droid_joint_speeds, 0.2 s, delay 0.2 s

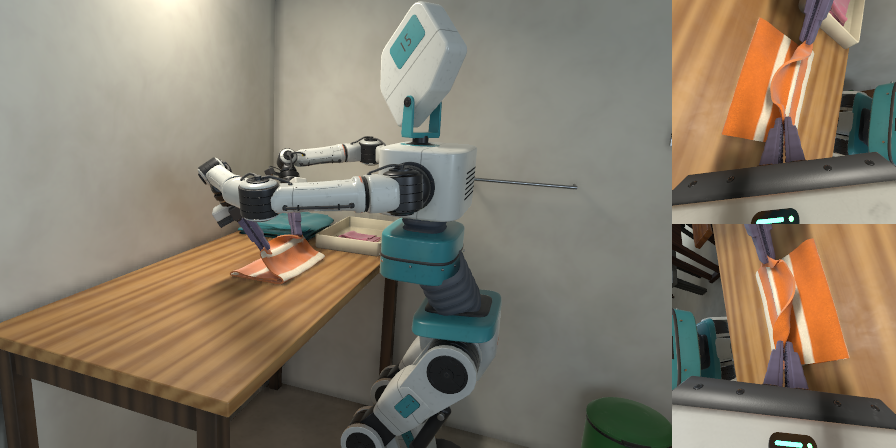R joints 96 30 -101 74 -49 84 -23, 466 -89 889, -36 41 -84, 78 -35 -51, 4. L joints 84 30 -81 70 -63 95 -20, 475 101 890, -37 -41 -84, -78 -35 51, 5. Torso joints 286. Base. Camera -223 1320 1290, 36 -91 -23, -93 -37 4

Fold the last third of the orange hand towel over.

[-0.20, -0.08, 0.00, -0.33, 0.04, -0.06, -0.05, 1.00, -0.12, -0.13, -0.01, -0.43, 0.02, -0.05, -0.07, 1.00, 0.000, 0.000, 0.000, 0.00]
